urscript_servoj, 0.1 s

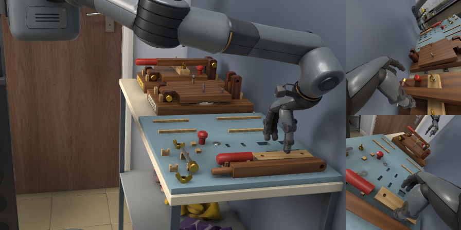R joints 34 71 -37 67 114 -77 -88, 535 -471 868, -1 -5 -100, 19 98 -5, 64, tips 17 7 124, 27 86 124, 6 87 124, -13 40 67. L joints 55 66 -52 81 120 -56 -55, 652 234 979, 8 -19 -98, -38 90 -21, 56, tips 17 3 124, 28 -95 125, 6 -44 75, -13 -41 66. Torso joints 682. Base. Camera -91 -1167 1246, 41 85 -34, 91 -41 6
servoj([0.5930, 1.2376, -0.6512, 1.1676, 1.9860, -1.3514, -1.5279]) # right
rq_move(86) # right
set_thumb([0.017, 0.007, 0.124]) # right
set_index([0.027, 0.086, 0.124]) # right
set_middle([0.006, 0.087, 0.124]) # right
set_ring([-0.013, 0.040, 0.067]) # right
servoj([0.9670, 1.1452, -0.9079, 1.4162, 2.0978, -0.9706, -0.9543]) # left
rq_move(107) # left
set_thumb([0.017, 0.003, 0.124]) # left
set_index([0.028, -0.095, 0.125]) # left
set_middle([0.006, -0.044, 0.075]) # left
set_ring([-0.013, -0.041, 0.066]) # left
set_torso([0.682])
set_base([0.000, 0.000, 0.0000])

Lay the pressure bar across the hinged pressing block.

servoj([0.5911, 1.2388, -0.6503, 1.1673, 1.9868, -1.3506, -1.5304]) # right
set_thumb([0.017, 0.006, 0.124]) # right
set_index([0.028, 0.087, 0.124]) # right
set_ring([-0.013, 0.040, 0.066]) # right
servoj([0.9702, 1.1508, -0.9032, 1.4216, 2.0983, -0.9761, -0.9472]) # left
set_thumb([0.017, 0.002, 0.124]) # left
set_index([0.028, -0.096, 0.125]) # left
set_torso([0.677])
set_base([0.000, 0.000, 0.0003])
